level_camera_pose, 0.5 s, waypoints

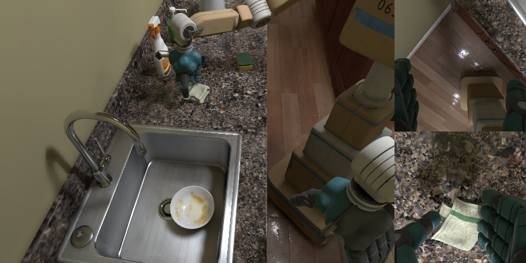R -102 719 861, -7 100 4, 7 -4 100, 69, tips 0 -48 180, 43 46 184, 14 46 184, -14 46 184, -43 46 184. L 254 614 200, 0 100 0, -58 0 82, 156, tips 0 97 180, 43 -93 183, 14 -93 183, -14 -93 183, -43 -93 183. Camera 1650, -6 77 64, 100 8 0
R475680465493600504507496600069t500500500i500500500m500500500r500500500l500500500 L563653300500600500442500582156t500500500i500500500m500500500r500500500l500500500

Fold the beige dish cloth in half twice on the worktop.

R477679467498600503536498593083t500491500i500508500m500508500r500508500l500508500
